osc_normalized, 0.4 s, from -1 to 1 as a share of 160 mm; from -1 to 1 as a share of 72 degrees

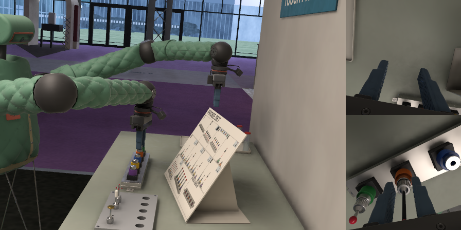R 645 97 925, -1 0 -100, 9 -100 0, 26. L 873 329 1092, 0 0 -100, 30 -95 0, 46. Base. Camera 1301 -1466 1375, -32 93 -19, 94 34 8

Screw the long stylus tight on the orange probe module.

[-0.001, 0.001, 0.003, 0.006, -0.002, -0.026, 1.00, 0.000, 0.000, 0.000, 0.000, 0.000, 0.000, 0.17, 0.000, 0.000, 0.000]
